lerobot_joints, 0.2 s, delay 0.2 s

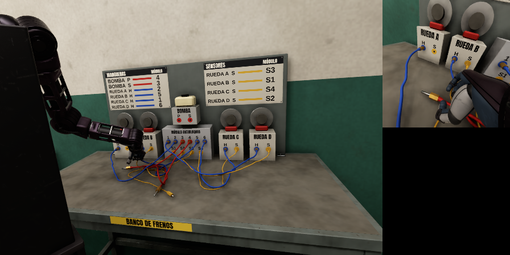R joints 33 9 126 83 12 -81 -67, 238 -478 45, 38 25 -89, 55 -84 0, 13, tips 14 21 90, 14 58 92, 5 36 62, -8 33 55, -18 32 50. Torso joints 936. Base. Camera -701 -34 423, 72 -66 -22, -68 -73 -7
{"j1.pos": 33.0, "j2.pos": 8.9, "j3.pos": 126.1, "j4.pos": 82.8, "j5.pos": 12.1, "j6.pos": -80.6, "j7.pos": -66.6, "grip.pos": 16, "thumb_x.pos": 14.5, "thumb_y.pos": 21.2, "thumb_z.pos": 90.4, "index_x.pos": 14.1, "index_y.pos": 57.6, "index_z.pos": 91.6, "middle_x.pos": 4.8, "middle_y.pos": 36.1, "middle_z.pos": 61.8, "ring_x.pos": -8.4, "ring_y.pos": 33.4, "ring_z.pos": 55.4, "little_x.pos": -18.3, "little_y.pos": 32.5, "little_z.pos": 49.7, "t1.pos": 936.1, "forward.pos": 0.0, "left.pos": 0.0, "turn_left.pos": 0.0}

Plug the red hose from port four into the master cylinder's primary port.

{"j1.pos": 32.5, "j2.pos": 9.1, "j3.pos": 125.8, "j4.pos": 81.9, "j5.pos": 12.1, "j6.pos": -80.7, "j7.pos": -67.0, "grip.pos": 16, "thumb_x.pos": 14.5, "thumb_y.pos": 21.0, "thumb_z.pos": 90.4, "index_x.pos": 13.9, "index_y.pos": 57.6, "index_z.pos": 91.5, "middle_x.pos": 4.7, "middle_y.pos": 36.2, "middle_z.pos": 62.0, "ring_x.pos": -8.5, "ring_y.pos": 33.4, "ring_z.pos": 54.9, "little_x.pos": -18.1, "little_y.pos": 32.9, "little_z.pos": 49.5, "t1.pos": 936.1, "forward.pos": 0.0, "left.pos": 0.0, "turn_left.pos": 0.0}
